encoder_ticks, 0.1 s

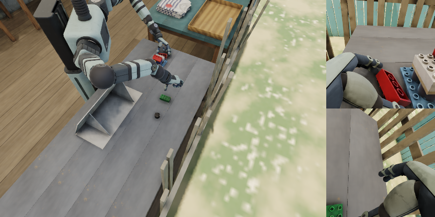R joints 139 55 32 117 35 5 -54, 501 -257 126, 0 0 -100, 94 34 0, 78, tips 13 -6 104, 20 85 105, 5 85 105, -8 34 55. L joints 91 61 47 106 -9 -9 -43, 466 141 18, -17 -77 -61, -98 21 0, 74, tips 13 2 105, 20 -85 105, 5 -84 105, -9 -34 56. Torso joints 631. Base. Camera 407 -893 945, 3 52 -86, 100 -5 1
3626,2673,2416,3381,2443,2107,1430,78,13,-6,104,20,85,105,5,85,105,-8,34,55,3078,2738,2583,3258,1943,1943,1556,74,13,2,105,20,-85,105,5,-84,105,-9,-34,56,631,0,0,2048

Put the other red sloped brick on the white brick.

3626,2673,2416,3381,2443,2107,1430,78,13,-6,104,20,85,105,5,85,105,-8,34,54,3072,2734,2583,3255,1938,1946,1555,67,13,-2,105,20,-80,105,5,-79,105,-9,-34,55,631,0,0,2048
